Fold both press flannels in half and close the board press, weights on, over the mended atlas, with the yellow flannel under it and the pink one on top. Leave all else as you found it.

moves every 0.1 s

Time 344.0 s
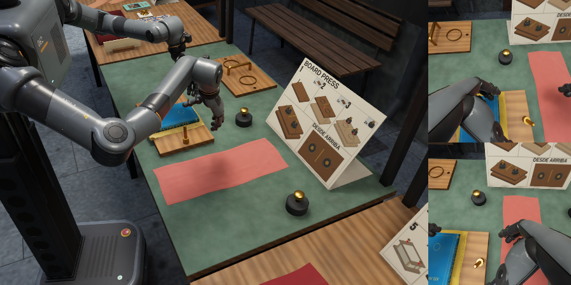C540 R489674494442575532580559509096t517487622i529606623m506607625r482607621e442629404 L474675531483575436438441448096t517513622i529394623m506393625r482393621e385635595

R513505480498488491500 L515504476507512495500
R513506480498488491500 L515504475507512495500
R513505481499488491500 L514504474508512495500
R512506480498488491500 L514505474508512494500
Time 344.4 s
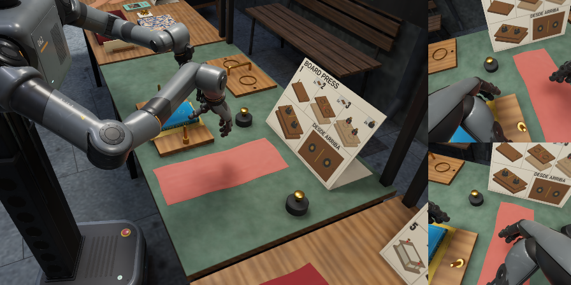C540 R495677485448583520585548523096t517487622i529606623m506607625r482607621e441628400 L480677521478583449425452454096t517513622i529394623m506393625r482393621e397637589

R512507481498488490500e499494489 L514506475508512494500
R512508481498488490500 L514507476508512495500
R512508482499488491500 L514507477508512495500
R511509483499488491500 L513508477507512494500
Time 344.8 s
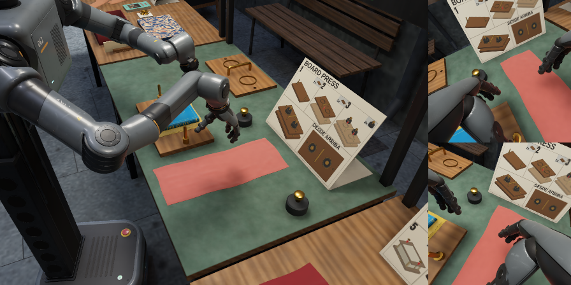C540 R499680478456589510585538535096t517487622i529606623m506607625r482607621e441626395 L486680513476589462416462462096t517513622i529394623m506393625r482393621e408638582

R510510484498489491500 L512510478507512494500
R509510485498489491500 L512511479508512494500
R509512486498488491500 L511512480508512495500
R508513485498488491500 L510513480508511495500
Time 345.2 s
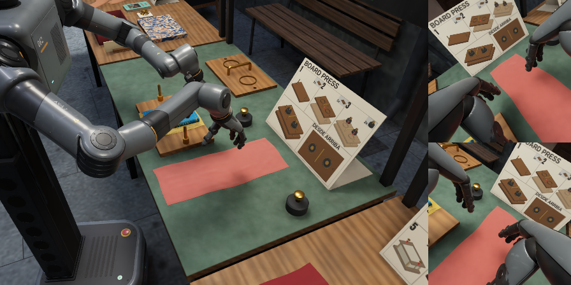C540 R505686470469595500582527551096t517487622i529606623m506607625r482607621e439626392 L491686503478595479407473477096t517513622i529394623m506393625r482393621e415638575

R508514485499488491500 L510515481507511494500
R508516486499488491500 L510517481507512494500e513498485
R509519486498489490500 L511520481508512495500
R508522486498489491500 L511523481508512495500
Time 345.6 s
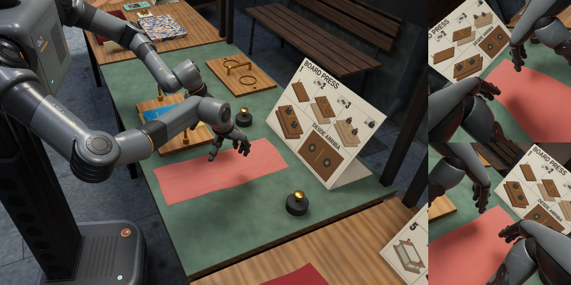C540 R508693464481598494576518563096t517487622i529606623m506607625r482607621e436627390 L496692496482598492402482489096t517513622i529394623m506393625r482393621e421638568

R507527489499491493500 L510529484506510496500
R506531493499493495500 L508532489504506497500
R504533498500496497500 L506533494501503498500
R502531500 L503533498
